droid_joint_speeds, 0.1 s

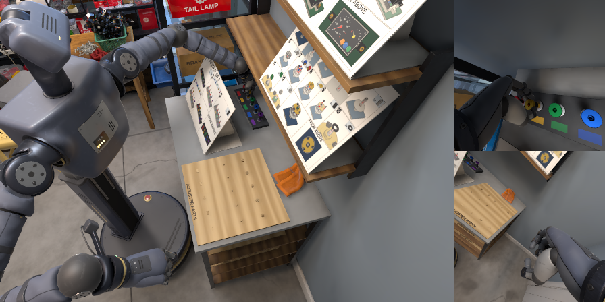R joints 37 77 -19 122 92 -74 -2, 441 -300 352, 0 0 -100, 76 65 0, 11, tips 17 28 107, 17 66 108, 6 43 74, -10 40 66, -21 39 60. L joints 34 79 -63 68 59 -51 79, 417 697 68, -5 -14 -99, -28 -95 14, 16, tips 17 -32 123, 23 -61 124, 5 -65 125, -10 -40 63, -21 -39 57. Torso joints 789. Base. Camera 661 -401 1082, -19 55 -81, 95 31 -1

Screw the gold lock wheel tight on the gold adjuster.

[0.01, -0.01, -0.01, 0.00, -0.01, -0.01, 0.00, 0.88, 0.000, 0.000, 0.000, 0.000, 0.000, 0.000, 0.000, 0.000, 0.000, 0.000, 0.000, 0.000, 0.000, 0.000, 0.000, -0.13, 0.11, -0.01, -0.14, 0.86, 0.78, -2.02, 0.99, -0.001, 0.020, 0.007, 0.004, -0.013, 0.005, 0.000, 0.000, 0.000, 0.000, 0.000, 0.000, 0.008, -0.010, -0.016, 0.000, 0.000, 0.000, 0.00]
